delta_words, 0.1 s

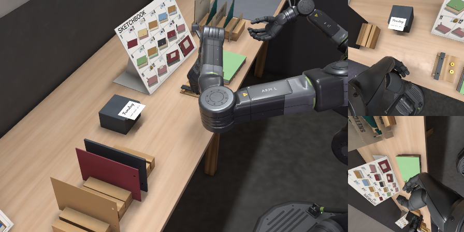R 325 813 1493, -97 -11 -22, -15 98 15, 22, tips 15 28 124, 21 65 125, 4 66 125, -13 66 121, -28 68 109. L 111 846 1139, 43 83 36, 79 -54 30, 21, tips 15 -29 124, 21 -65 125, 4 -65 125, -12 -65 122, -28 -67 109. Base. Camera 1016, 0 66 75, 100 0 0

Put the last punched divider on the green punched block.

R left 3 up 21 near 16 tipnear 1 ccw 5 tipleft 2 open 1t500499500i500501500m500501500r500500500l500501500 L left 35 up 3 near 44 tipnear 2 ccw 4 tipleft 4 close 1t500500500i500500500m500501500r500500500l500500500 B500500500
